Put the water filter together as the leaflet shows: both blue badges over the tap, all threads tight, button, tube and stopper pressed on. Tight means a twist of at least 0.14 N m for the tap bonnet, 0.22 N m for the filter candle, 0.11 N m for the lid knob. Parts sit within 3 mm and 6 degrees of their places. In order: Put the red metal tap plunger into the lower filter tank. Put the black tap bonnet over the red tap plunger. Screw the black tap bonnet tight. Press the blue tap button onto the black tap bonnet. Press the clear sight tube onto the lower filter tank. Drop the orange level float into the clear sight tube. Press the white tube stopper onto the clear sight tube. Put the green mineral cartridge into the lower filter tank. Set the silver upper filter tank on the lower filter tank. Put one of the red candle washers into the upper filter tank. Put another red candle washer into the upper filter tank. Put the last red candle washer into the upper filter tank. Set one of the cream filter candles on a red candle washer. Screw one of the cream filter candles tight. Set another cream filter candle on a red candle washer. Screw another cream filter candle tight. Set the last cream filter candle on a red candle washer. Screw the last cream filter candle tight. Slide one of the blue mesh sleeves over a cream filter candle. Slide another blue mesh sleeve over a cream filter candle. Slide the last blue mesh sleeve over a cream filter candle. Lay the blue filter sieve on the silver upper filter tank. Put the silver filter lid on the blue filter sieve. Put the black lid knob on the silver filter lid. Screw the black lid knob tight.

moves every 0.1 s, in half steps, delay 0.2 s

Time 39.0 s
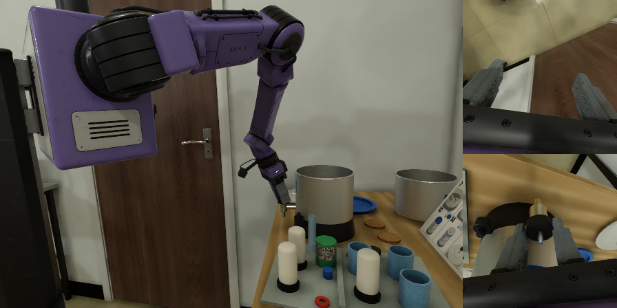C510 R540581455535594501496501600035e524471394 L415528514500600500437500578094e339504497

R499500499501664499500
R499500499501652499500
R499500499501632499500
R500500500501590499500
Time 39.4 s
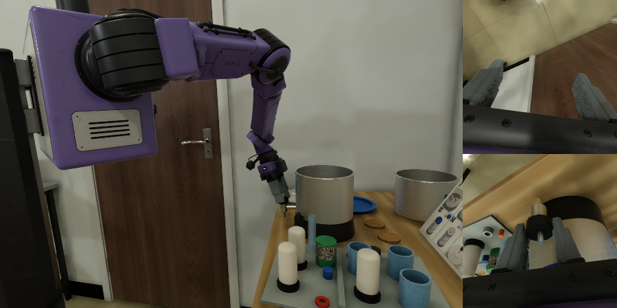C510 R539581454524593473573501568035e519480401 L416528514500600500437500578094e339504497

R500500500501552499515
R500500500501520499508
R500500500501500499500
R501500501500466500500
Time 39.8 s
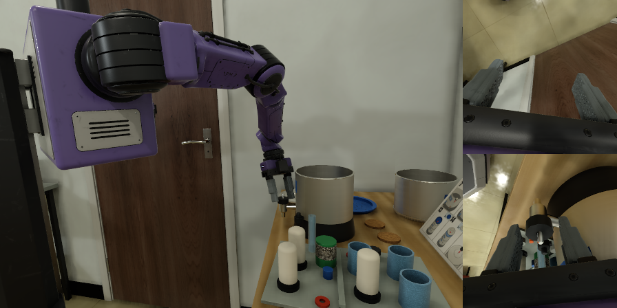C510 R539581454512593466594500534043e517485403 L416528514500600500437500578094e339504497

R501500501500430500500
R503500500500390500500e513450487
R501500501500362500500
R501500501500346500500
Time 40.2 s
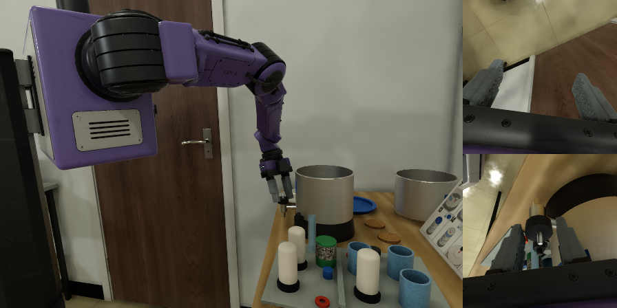C510 R540581455520593471581500558043e518482402 L416528514500600500437500578094e339504497

R500500503500338500500
R499500501500336500500
R499500501500336500500
R496500501500348500500
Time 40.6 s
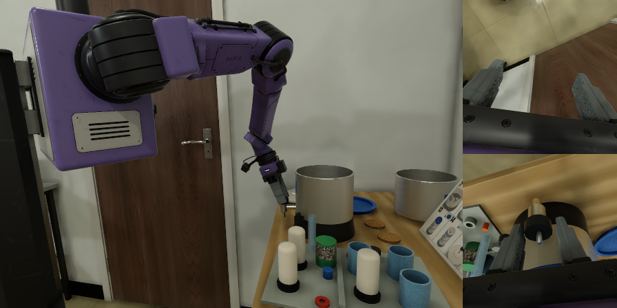C510 R540581455535593495513500599043e522473396 L415528514500600500437500578094e339504497

R496498501500368500500
R496498501500410500500
R499498501500450500489
R500500500500480500500
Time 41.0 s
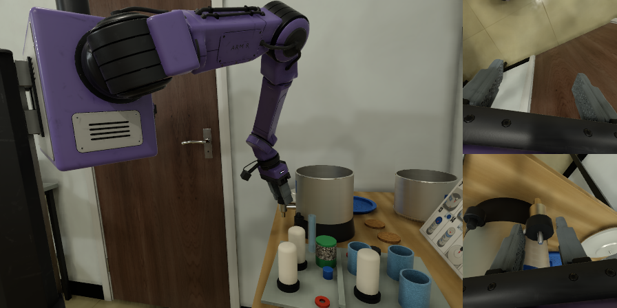C510 R540581455529593520443500582043e527468387 L416528514500600500437500578094e339504497

hold
hold
hold
R500500500500500500496
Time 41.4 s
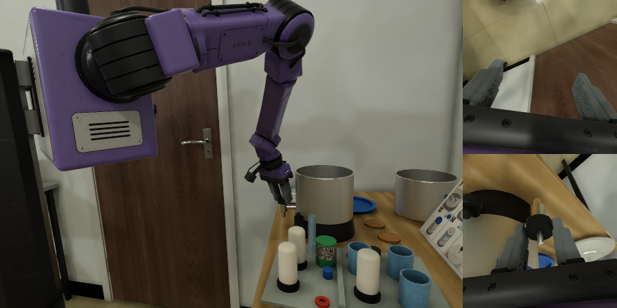C510 R540581455528593523436500577035e528468386 L416528514500600500437500578094e339504497

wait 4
R500502500
hold
hold
R500502500500534500500
R501502499500570500500
R501502499500614500500
R501504499500640500500
R501504499500656500500
R500504497501662499500
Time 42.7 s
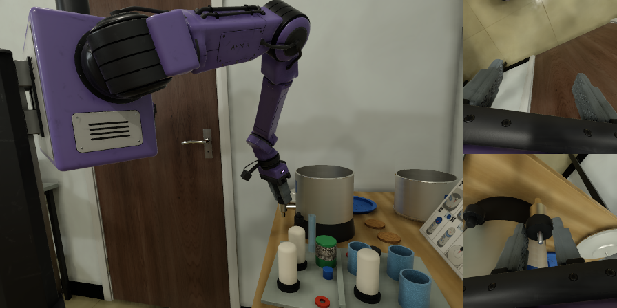C510 R540581455534593511466501594035e525470391 L416528514500600500437500578094e339504497

R499502499503666500500
R499502499503664497500
R497502500503654497500
R497502500503632497500
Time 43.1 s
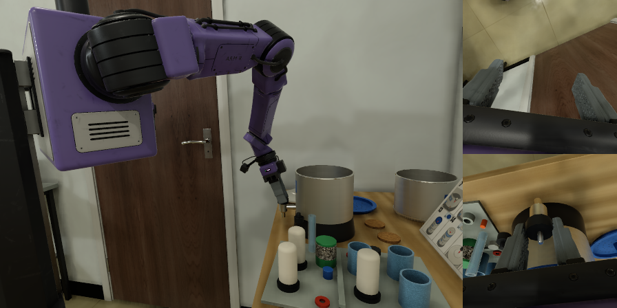C510 R540581454531593482548501588035e520478400 L415528514500600500437500578094e339504497

R499502501503592497500
R499502501501552499514
R500502503501522499508
hold
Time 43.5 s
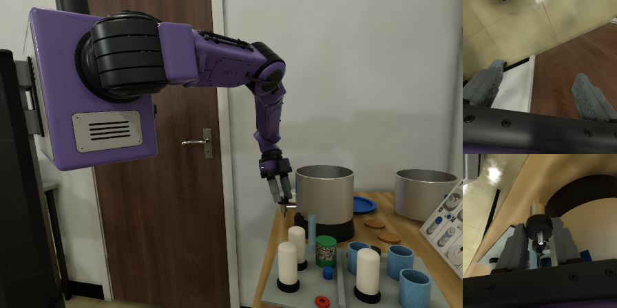C510 R539581454514593467592501540036e517485403 L416528514500600500437500578094e339504497

hold
R500500500500496500500
R501500499500466500500
R503500500500430500500
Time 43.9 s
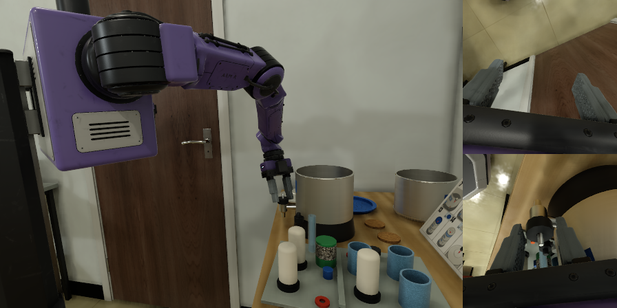C510 R539581455512593466594500534043e517486403 L416528514500600500437500578094e339504497

R503500500500390500500e514446483
R501500501500362500500
R501498501500346500500
R501498501500338500500
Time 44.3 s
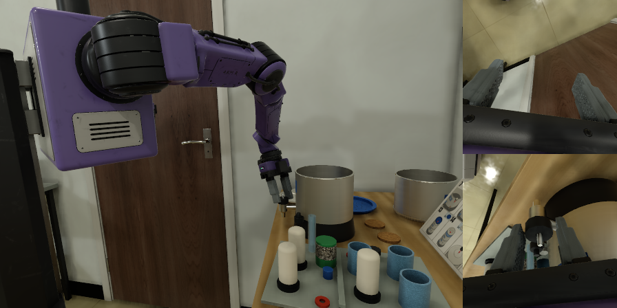C510 R540581455523593473576500565043e519480401 L416528514500600500437500578094e339504497

R500498503500336500500
R497500503499336501500
R494500503499348501500
R496500501500368500500
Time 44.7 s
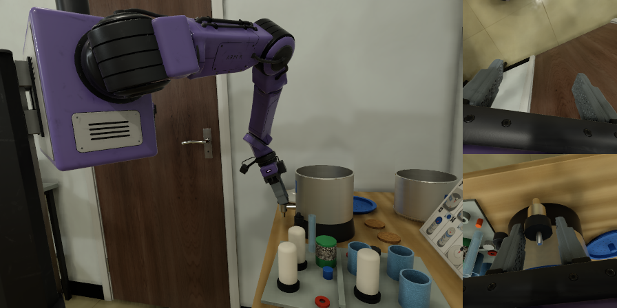C510 R540581455536593499502500600043e524471393 L416528514500600500437500578094e339504497

R497500500500410500500
R497500500501450501489
hold
R500500500500494500500
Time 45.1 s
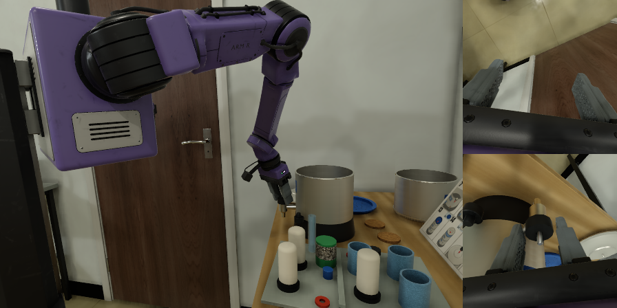C510 R540581455529593521440500580043e528468386 L416528514500600500437500578094e339504497

hold
R500500500500506500500
R500500500500534500496
R501500499500570500500
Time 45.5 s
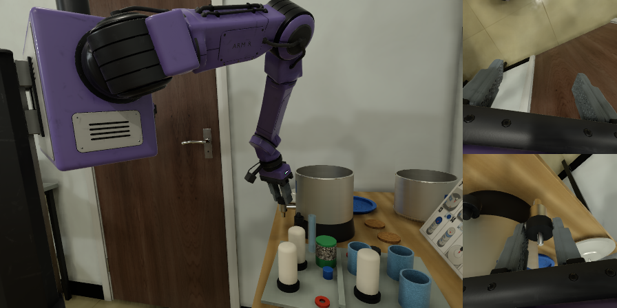C510 R540581455528593523436500576035e528468386 L416528514500600500437500578094e339504497

R501500499500610500500
R501500499500638500500
R501500499500656500500
R501500499501664499500
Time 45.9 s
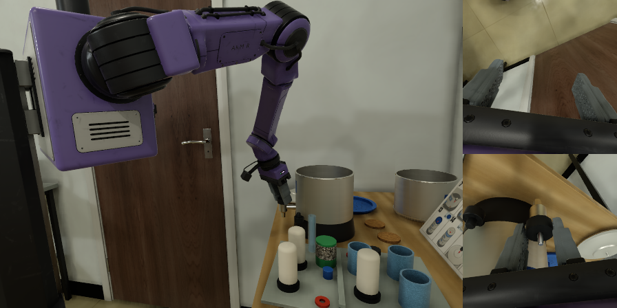C510 R540581455534594511466501594035e525470391 L416528514500600500437500578094e339504497

R500500497501666499500
R499500499501664499500
R499500499501652499500
R499500499501632499500
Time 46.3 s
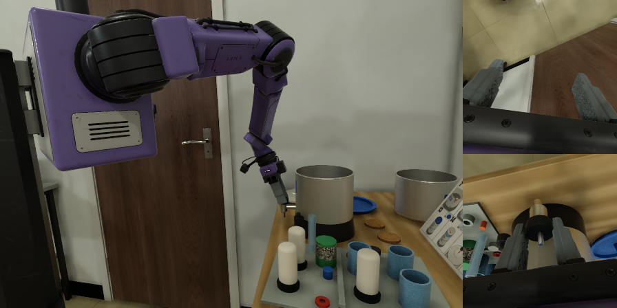C510 R540581455531594482548501588035e520478400 L415528514500600500437500578094e339504497

R499500499501592499500
R500500500501552499514
R500500500500522497508
hold
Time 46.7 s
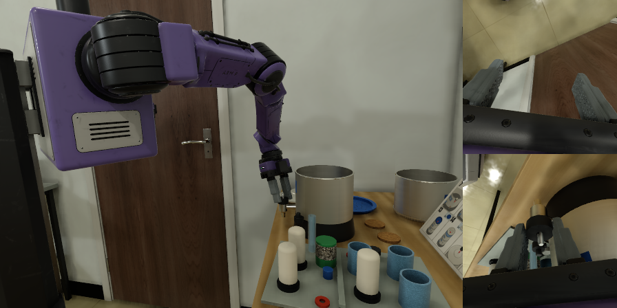C510 R539581454513593467592501539035e517486403 L416528514500600500437500578094e339504497

hold
R501500501500494500500
R501500501500466500500
R501500501500430500500
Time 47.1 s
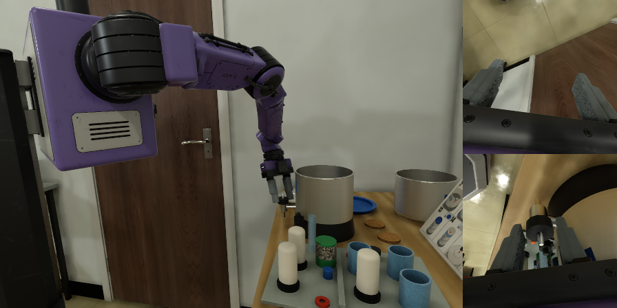C510 R539581454512593466594500534043e517486403 L416528514500600500437500578094e339504497

R503500500500390500500e514446483
R501498501500362500500
R501498501500344500500
R499498501499338501500
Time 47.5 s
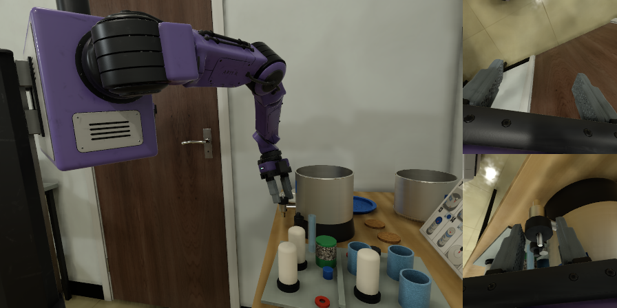C510 R540581455523593473576500565043e519480401 L416528514500600500437500578094e339504497

R499500501499336501500
R499500501499338501500
R497500503500348500500
R496500501500368500500
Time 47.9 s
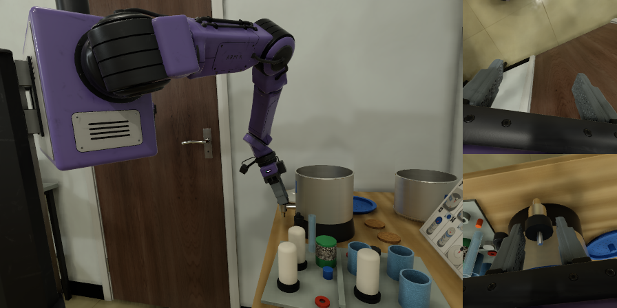C510 R540581455536593499502500600043e524471394 L416528514500600500437500578094e339504497

R496500501500408500500
R497500500500450500489
hold
hold
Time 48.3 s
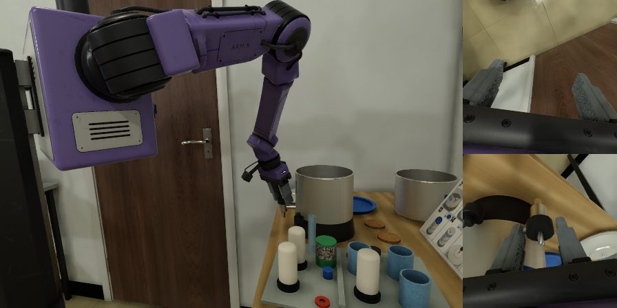C510 R540581455529593521440501580043e528468386 L416528514500600500437500578094e339504497

hold
hold
R500500500501500501496
hold
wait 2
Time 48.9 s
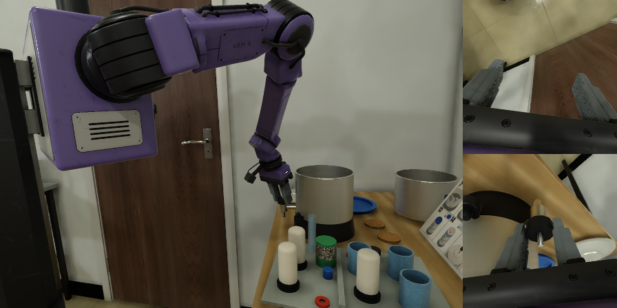C510 R539581455528593523436500577035e528468386 L416528514500600500437500578094e339504497

R501500499500534500500
R501500499500570500500
R503500497500612500500
R503500497500640500500
R503500497501656499500
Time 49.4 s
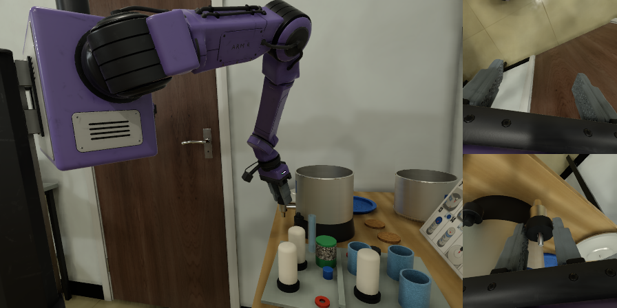C510 R540581455532593514458500591035e526469389 L416528514500600500437500578094e339504497

R501500499501664499500
R500500497501666499500
R500500497501664499500
R499500499501652499500
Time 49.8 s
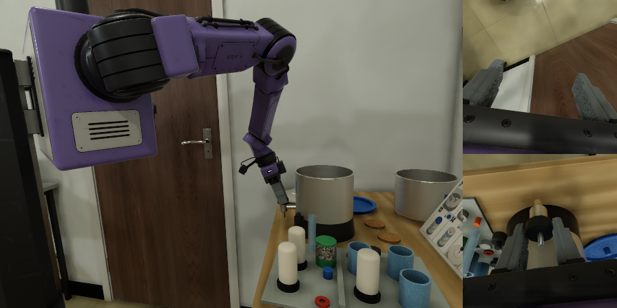C510 R540581455532593486539501592035e521476398 L415528514500600500437500578094e339504497

R499500499501632499500
R499500499501590499500
R500500500501552499514
R500500500501520499508
